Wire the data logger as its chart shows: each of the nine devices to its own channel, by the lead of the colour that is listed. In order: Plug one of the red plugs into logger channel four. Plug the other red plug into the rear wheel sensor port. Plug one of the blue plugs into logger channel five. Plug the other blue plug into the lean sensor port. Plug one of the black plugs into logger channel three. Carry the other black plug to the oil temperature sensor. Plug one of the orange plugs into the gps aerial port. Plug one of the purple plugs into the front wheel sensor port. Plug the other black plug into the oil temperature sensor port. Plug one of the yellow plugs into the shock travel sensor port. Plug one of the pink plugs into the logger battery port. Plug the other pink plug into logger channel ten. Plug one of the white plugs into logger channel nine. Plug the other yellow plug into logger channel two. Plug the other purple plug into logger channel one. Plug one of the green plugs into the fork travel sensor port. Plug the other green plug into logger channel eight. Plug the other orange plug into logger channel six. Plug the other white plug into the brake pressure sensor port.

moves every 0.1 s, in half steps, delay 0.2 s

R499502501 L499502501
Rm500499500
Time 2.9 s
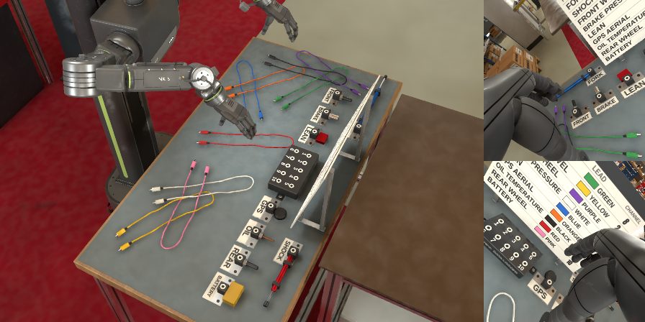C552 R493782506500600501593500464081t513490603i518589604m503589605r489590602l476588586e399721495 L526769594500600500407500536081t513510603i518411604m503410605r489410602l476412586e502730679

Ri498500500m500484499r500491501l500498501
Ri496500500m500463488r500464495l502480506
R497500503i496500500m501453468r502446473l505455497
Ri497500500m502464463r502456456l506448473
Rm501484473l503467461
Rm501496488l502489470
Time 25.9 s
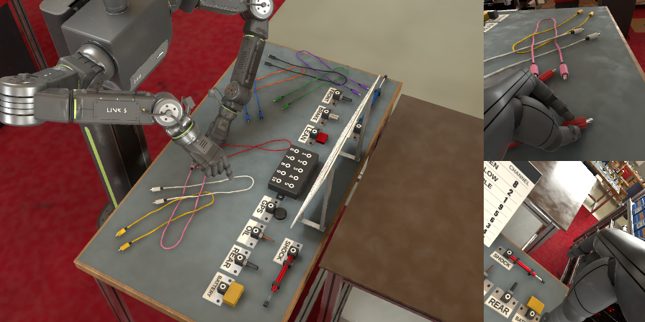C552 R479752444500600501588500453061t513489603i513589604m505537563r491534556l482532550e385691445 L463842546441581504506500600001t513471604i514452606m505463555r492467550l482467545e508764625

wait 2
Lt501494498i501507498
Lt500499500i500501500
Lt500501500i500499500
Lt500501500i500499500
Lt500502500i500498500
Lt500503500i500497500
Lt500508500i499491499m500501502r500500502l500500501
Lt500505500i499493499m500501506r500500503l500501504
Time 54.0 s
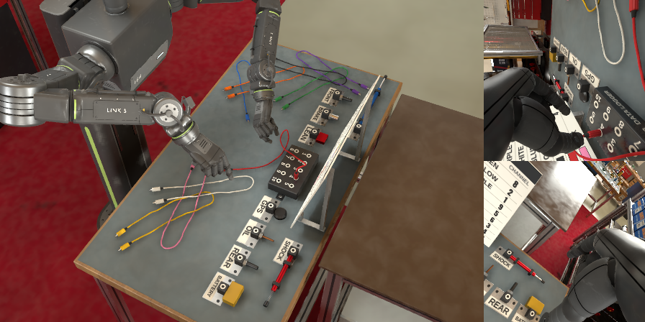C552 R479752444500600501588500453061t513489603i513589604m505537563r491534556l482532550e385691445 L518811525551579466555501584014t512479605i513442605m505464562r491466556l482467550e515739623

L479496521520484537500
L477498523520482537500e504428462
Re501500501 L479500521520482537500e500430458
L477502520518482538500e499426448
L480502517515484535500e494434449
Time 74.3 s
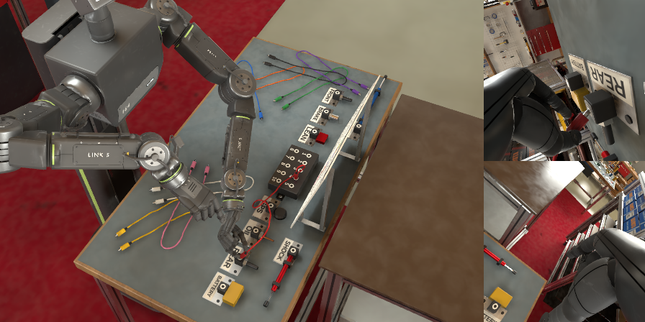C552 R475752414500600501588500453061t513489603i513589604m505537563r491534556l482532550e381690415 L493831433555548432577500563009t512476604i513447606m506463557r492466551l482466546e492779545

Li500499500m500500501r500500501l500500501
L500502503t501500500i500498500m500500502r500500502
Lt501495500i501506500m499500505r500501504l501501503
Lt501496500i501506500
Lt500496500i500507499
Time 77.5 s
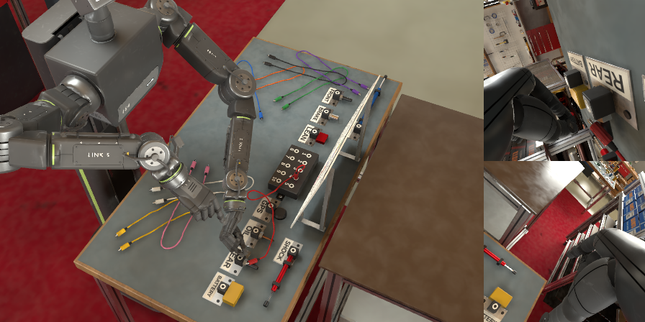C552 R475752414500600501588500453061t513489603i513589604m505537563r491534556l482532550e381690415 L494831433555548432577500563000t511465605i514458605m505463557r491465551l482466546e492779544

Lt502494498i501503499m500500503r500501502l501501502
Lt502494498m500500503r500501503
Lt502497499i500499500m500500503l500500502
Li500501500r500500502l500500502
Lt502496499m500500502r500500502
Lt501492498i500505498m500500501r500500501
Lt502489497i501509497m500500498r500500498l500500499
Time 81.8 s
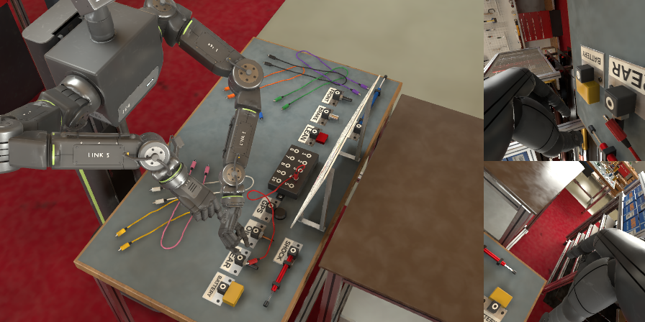C552 R475752414500600501588500453061t513489603i513589604m505537563r491534556l482532550e381690415 L494824433555564446568502573012t513478604i512444605m505463562r492466555l482467550e499765539

L506484500520476531500
L507484499518476533500
L506486500517476531500e492440466
L507488501516476533500e490448470
L507490501514476534500e487454470
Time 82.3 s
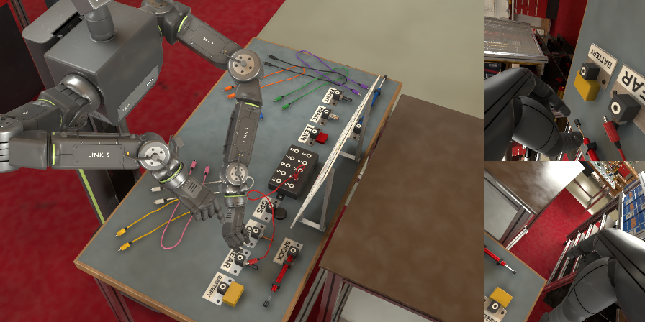C552 R475752414500600501588500453061t513489603i513589604m505537563r491534556l482532550e381690415 L496821433545584469551505586012t513478604i512444605m505463562r492466555l482467550e499746529

L510490501513476535500e484454470
L511490500511474534500e484464476
L511492500508474534500
L508492500507476535500e506520508
L506496503506476537500e511546523
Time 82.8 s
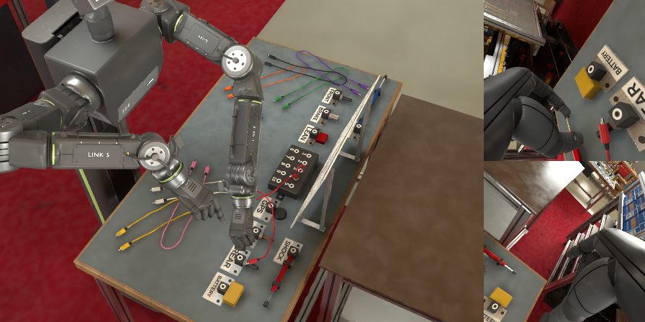C552 R475752414500600501588500453061t513489603i513589604m505537563r491534556l482532550e381690415 L498819433528594483535507593012t513478604i512444605m505463562r492466555l482467550e497739524

L507494501504476538500
L510494504503476537500e507552524
L513496504501476535500
L511496503500476534500
L511496503499476535500
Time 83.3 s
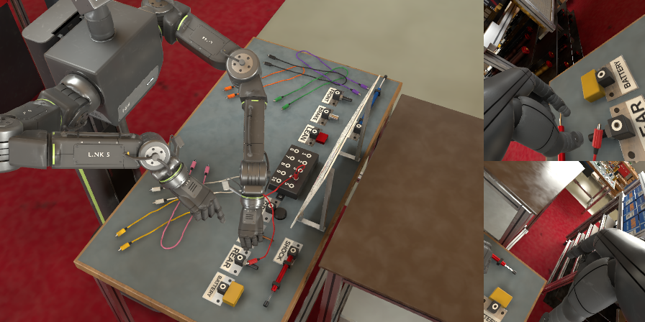C552 R475752414500600501588500453061t513489603i513589604m505537563r491534556l482532550e381690415 L499818433504599490515510598012t513478604i512444605m505463562r492466555l482467550e498746528

L510498504497476537500
L511500506496476535500
L514500506493476535500
L514500506491476534500
L513498504490476535500
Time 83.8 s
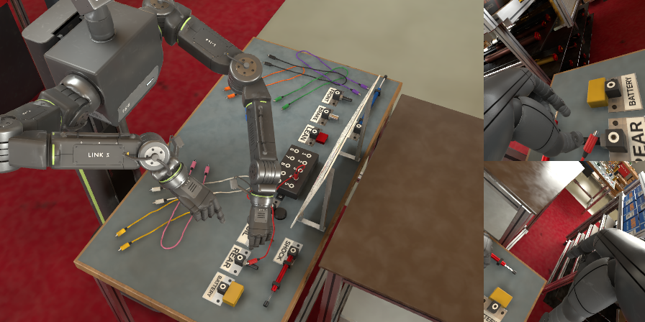C552 R475752414500600501588500453061t513489603i513589604m505537563r491534556l482532550e381690415 L502817433476596486492512599012t513478604i512444605m505463562r492466555l482467550e498755532

L511498503490476535500
L511500503489476534500
L511502506487474533500
L511504506484474533500
L511504506486476531500
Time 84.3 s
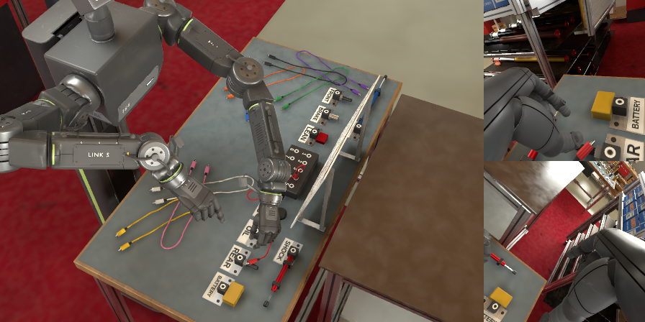C552 R475752414500600501588500453061t513489603i513589604m505537563r491534556l482532550e381690415 L504817433456586473471515594012t513478604i512444605m505463562r492466555l482467550e498762536

L513506504484478530500
L510506504486482525500
L510508504486484520500
L508508503489488514500
L507506501493492510500
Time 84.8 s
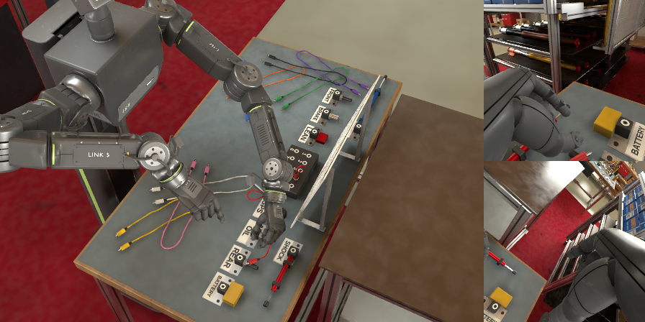C552 R475752414500600501588500453061t513489603i513589604m505537563r491534556l482532550e381690415 L506817433445571457453516587012t513478604i512444605m505463562r492466555l482467550e496769540

L504504501
hold
hold
hold
R499502504 L499502501
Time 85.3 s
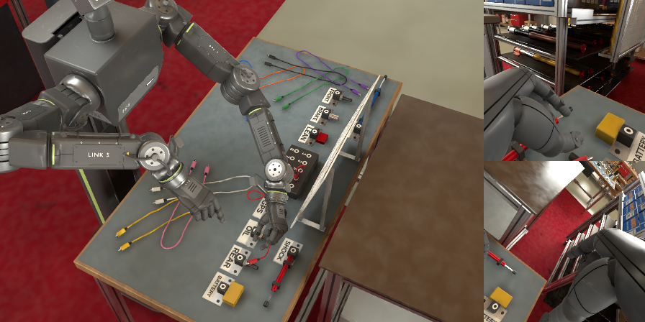C552 R475752414500600501588500453061t513489603i513589604m505537563r491534556l482532550e381690415 L507818433443568453449517585012t513478604i512444605m505463562r492466555l482467550e494772540

R499510504e501512501 L499512501e503508500
R499528504e501528501 L499528501e503526500
R500544503e501544501 L500544503e503542500
R500554503e503552500 L500554503e500550500
R499556501e503554500 L500556503e501552499
R497546503e501548501 L499546501e503544500
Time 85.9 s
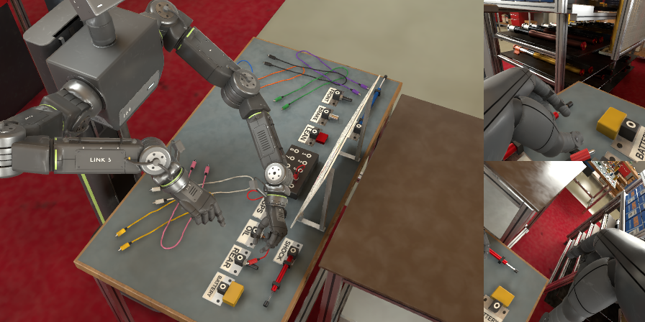C552 R475758414500600501588500453061t513489603i513589604m505537563r491534556l482532550e381697415 L507825433444568453449517585012t513478604i512444605m505463562r492466555l482467550e494778540

R497528503 L499528501
R499512504
hold
L499502504
hold
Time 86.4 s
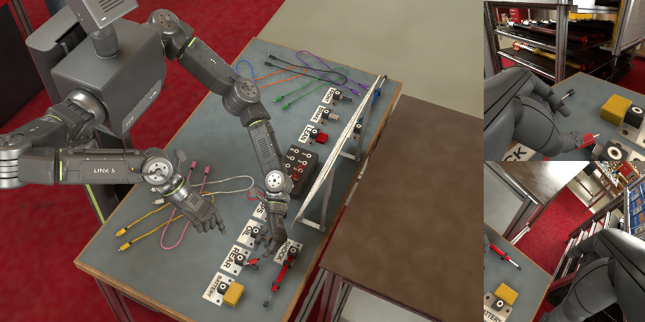C552 R475764414500600501588500453061t513489603i513589604m505537563r491534556l482532550e381703416 L507830433443568453449517585012t513478604i512444605m505463562r492466555l482467550e495784540

hold
L496504501
L493508501
L490514501
L489518500
L487524496499500501500
L489526494
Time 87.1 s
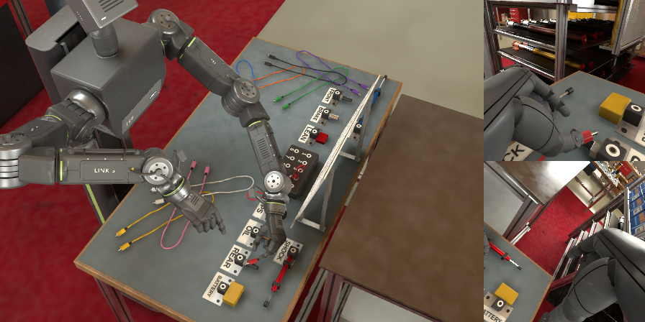C552 R475764414500600501588500453061t513489603i513589604m505537563r491534556l482532550e381703416 L506832433444568453449517585012t513478604i512444605m505463562r492466555l482467550e494785539

L490528496
L493526499
L494522500
L496518501499500501500
L497514503
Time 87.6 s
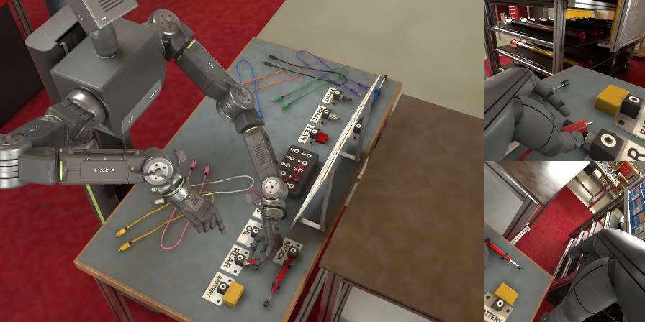C552 R475764414500600501588500453061t513489603i513589604m505537563r491534556l482532550e381703416 L504837431443567453449517585012t513478604i512444605m505463562r492466555l482467550e489788536

L499510501
hold
hold
hold
L499508501t500499500
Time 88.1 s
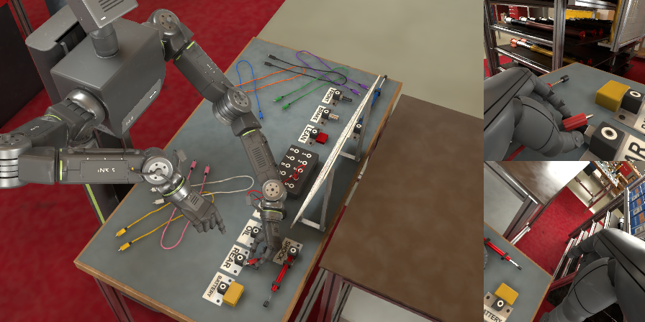C552 R475764415500600501588500453061t513489603i513589604m505537563r491534556l482532550e381703415 L504839431443566452449517584012t513478604i513444605m505463562r492466555l482467550e488789534

Lt500494499i500504499m500500499l500500499
L497510503t501490498i501508498m500500497r500500498l500500498
Lt501488497i501511497
Li501511497m500500497r500500498l501500498
Lt500494498m500500497r500500498l501500498
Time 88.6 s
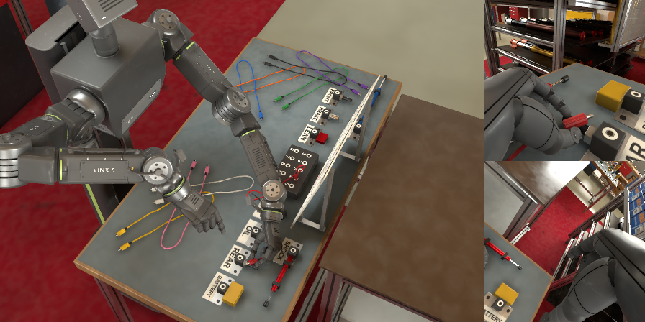C552 R475764414500600501588500453061t513489603i513589604m505537563r491534556l482532550e381703415 L504839431443566452449517584005t513472603i514446605m505463561r492466554l482467549e487789534

Lt501493498r500500498
Lt501492498m500500497r500500498l500500498
Lr500500498l500500498
Lt500492497m500500498r500500498
Li501507498m500500498r500500498l500500498
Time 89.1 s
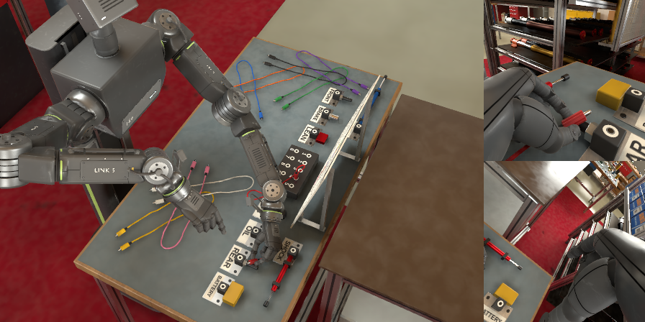C552 R475764415500600501588500453061t513489603i513589604m505537563r491534556l482532550e381703415 L504840431443566452449517584002t514470603i514449604m506463556r492466551l482467546e487789534

hold
Lm500500498r500499498
hold
L496502501
L496500501
L496496501
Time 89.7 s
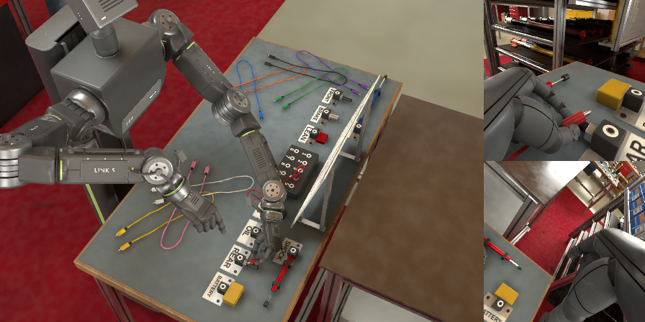C552 R475764415500600501588500453061t513489603i513589604m505537563r491534556l482532550e381703415 L504840431443566452449517584002t513470603i514449604m506463553r492465548l482467544e487789534

L494490503
L496484504e521486516
L496478504t500496499i500504499m500499499r500499499l500499499
L494474508t500499500i500501500m500499501l500499500
L492472508m500500502r500499501
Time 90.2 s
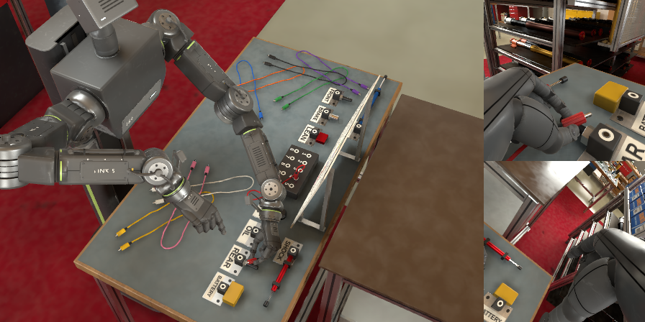C552 R475764414500600501588500453061t513489603i513589604m505537563r491534556l482532550e381703415 L503838431443567452449517584002t513470603i513449604m506463553r492465548l482467544e489789536

L490476507t501497500i500502500l500500501
L489480506t501496499i500504499
Lt501497499i500503499
hold
Lm500500501r500501501l500500501
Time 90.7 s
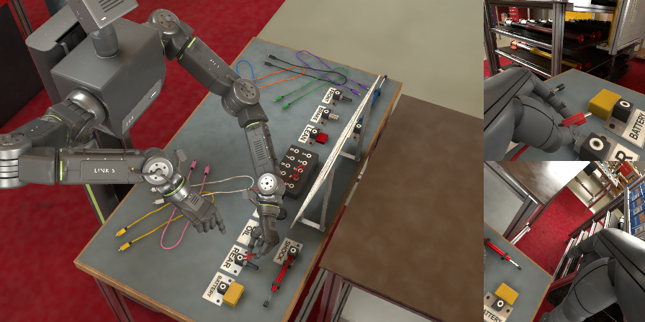C552 R475764414500600501588500453061t513489603i513589604m505537563r491534556l482532550e381703416 L502832432443567452449517584002t513470603i513448605m506463555r492464549l482466544e495785541

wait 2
L499496501501502499500
L499490501501504496500
L496484501506506492500
L496482501507510487500m500500501
L494484503510514482500
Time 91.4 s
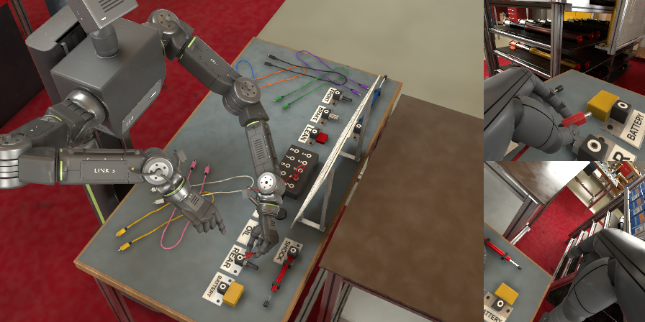C552 R475764414500600501588500453061t513489603i513589604m505537563r491534556l482532550e381703416 L501831432443568454451517585003t513471603i513448604m506463555r492465550l482466545e496784541

L494484503513516479500
L493484501514520475500
L490484501514522472500
L490486501513524467500
L490486501513526465500
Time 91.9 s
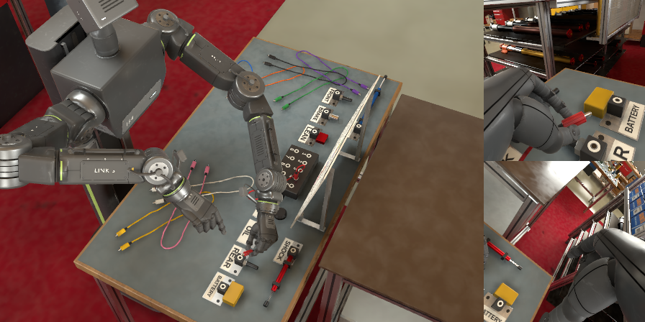C552 R475764414500600501588500453061t513489603i513589604m505537563r491534556l482532550e381703416 L501828432448578464461516591002t513471603i513448604m506463556r492465550l482466545e499777539

L487488501513526465500
L487490501511526466500
L489492503509524466500t500497500e500456477
L489492503507524465500
L489492503506524463500t500496499i501504500
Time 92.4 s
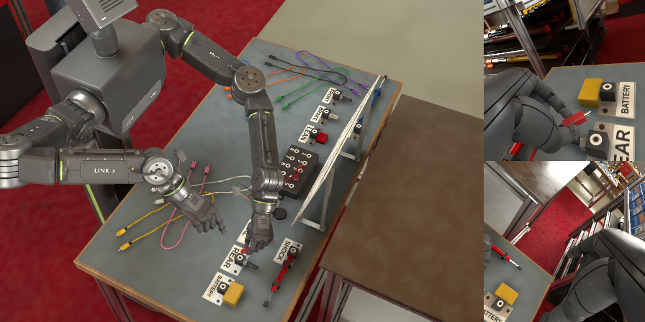C552 R475764414500600501588500453061t513489603i513589604m505537563r491534556l482532550e381703416 L499826433467593482485514598002t513471603i513448604m506463556r492465550l482466545e500766534

L490492504506526463500t500497499i501503500
L489494503503526463500
L489494503501526465500t499496499i500504499
L487494504499524465500
L489496506499524465500
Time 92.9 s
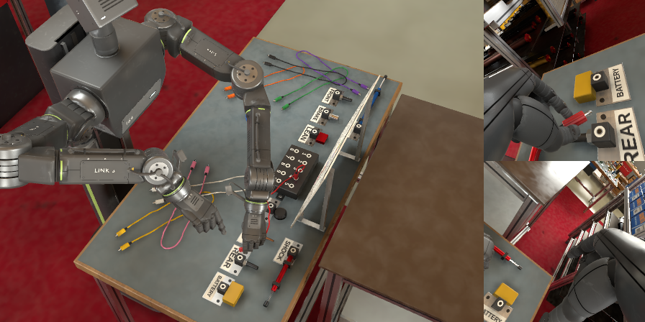C552 R475764414500600501588500453061t513489603i513589604m505537563r491534556l482532550e381702415 L497824433488599489505512599002t513470604i514448605m506463556r492465550l482466545e500759531

L487498507497524463500t500496499e501478496
L489498506496526465500t501495499i501505499
L489496506493526465500t501496499i501504499e504494504
L489496506492526466500
L489500506490524465500
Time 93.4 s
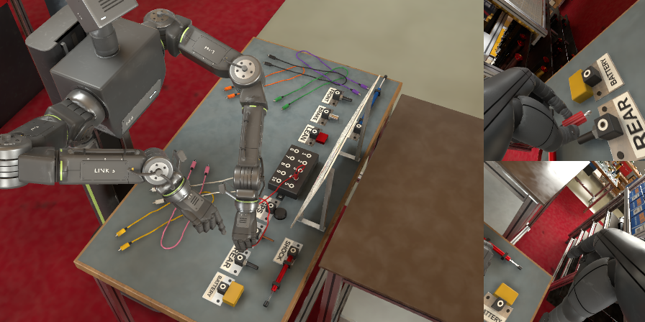C552 R475764414500600501588500453061t513489603i513589604m505537563r491534556l482532550e381703415 L496823433516598487529509595002t513470604i513449605m506463556r492465550l482466545e500753530

L490502507489524466500
L489502508487524467500
L487502510487524467500
L489502508484526467500
L490504507482526467500
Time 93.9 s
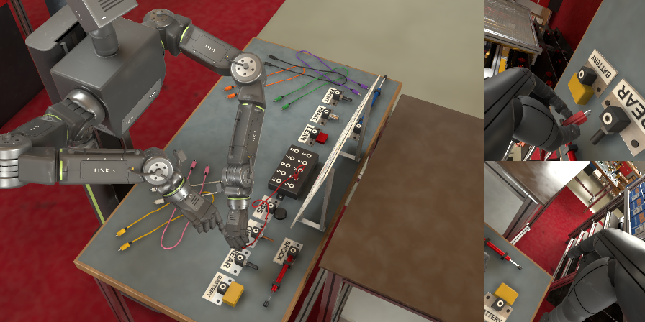C552 R475764414500600501588500453061t513489603i513589604m505537563r491534556l482532550e381702415 L494823434536589474548506588002t513470604i513449605m506463556r492465550l482466545e502754532

L492504506480524469500
L493506507480524469500
L493506507479524470500
L493508507477524472500
L494510506476526473500t499495498i500505499
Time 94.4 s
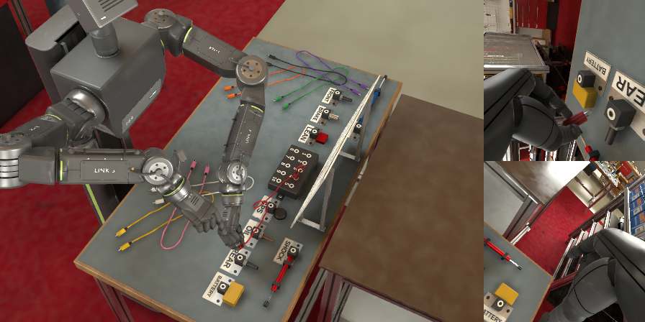C552 R475764414500600501588500453061t513489603i513589604m505537563r491534556l482532550e381702415 L493823434549576457563504578002t513470604i513449605m506463556r492465550l482466545e503761537

L497512506476524473500
L499514504476524476500i500504499
L499518504476520479500t500495498i501506498m500500499
L500520500480518483500t500496499i501505499
L500522500483514486500t500495499i501506499
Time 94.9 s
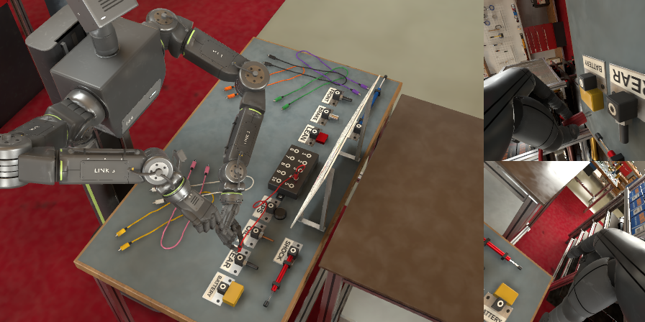C552 R475764414500600501588500453061t513489603i513589604m505537563r491534556l482532550e381703415 L492824434552554434578502563001t513470603i513449605m506463556r492465550l482466545e502776546

L501520499489510491500t500496499i501504499
L501520499493506493500
L501512499497502497500m500500501
L499506501
L500502503
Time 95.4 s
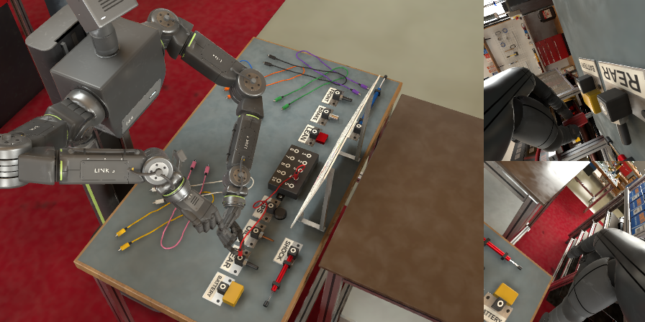C552 R475764414500600501588500453061t513489603i513589604m505537563r491534556l482532550e381703415 L492828433550544425583501556001t513470604i513449605m506463555r492465550l482466545e499783548

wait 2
L499502504
L499504507
L499506510
L497508511
L496508507
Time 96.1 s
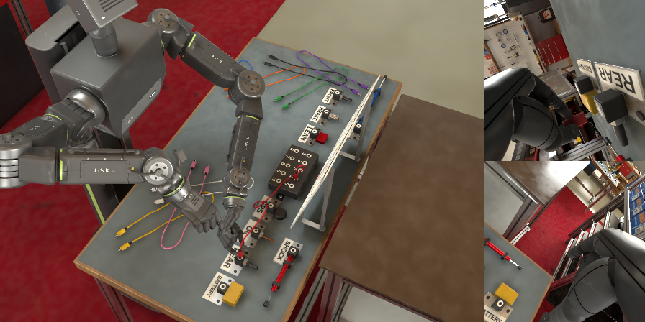C552 R475764414500600501588500453061t513489603i513589604m505537563r491534556l482532550e381703415 L492829433550543425583501556001t513470604i514449605m506463556r492465550l482466545e499784548

L496508504
L497506503
hold
hold
hold
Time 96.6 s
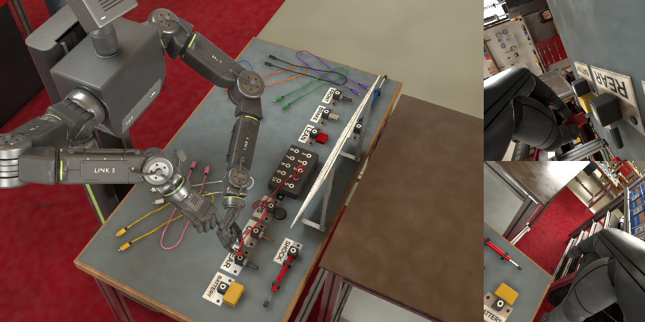C552 R475764414500600501588500453061t513489603i513589604m505537563r491534556l482532550e381703415 L491830434550543425583501556001t513470604i514449605m506463556r492465550l482466545e498785549

hold
L500500500
L503500500t501495499
L503502500
L501506501
L499508501
L497510503
L497510503
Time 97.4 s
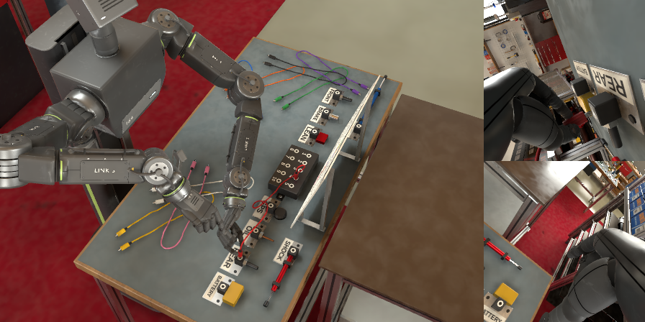C552 R475764414500600501588500453061t513489603i513589604m505537563r491534556l482532550e381703415 L492831434550543425583501556001t513470604i514449605m506463556r492465550l482466545e498785549

L497510503
L497508500t502495498i501506498
L499508501t502493498i500507498m500500499r499500499
Lt503492497i501508497m500500498r499499498l500500499
Lt503491497i501509497l500499498
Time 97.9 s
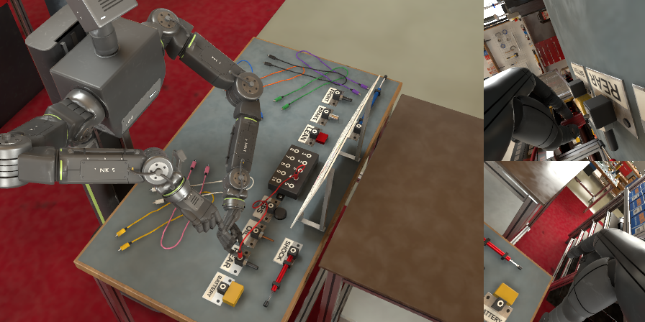C552 R475764414500600501588500453061t513489603i513589604m505537563r491534556l482532550e381703415 L492832434550543425583501556001t512469604i514449605m506463556r492465550l482466545e497786549

Lt503490497i502510497m500500498
Li502510497m500499498r500499499
hold
hold
hold
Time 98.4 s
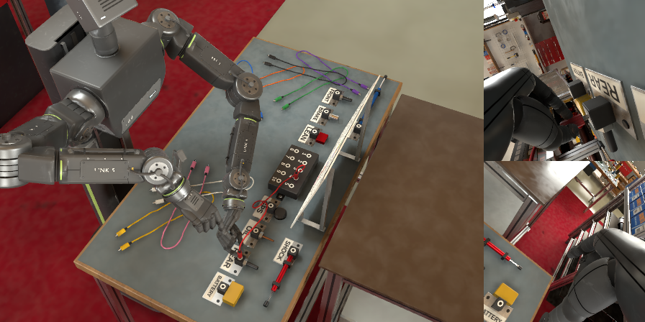C552 R475764414500600501588500453061t513489603i513589604m505537563r491534556l482532550e381703415 L491832434550543425583501556000t512469604i513450605m506463554r491464548l481465543e497787549

Lt503493497i501508497
Lt503494498
Li500507498
Lt503494499i500505499m500500501
Lt503495499r500501500
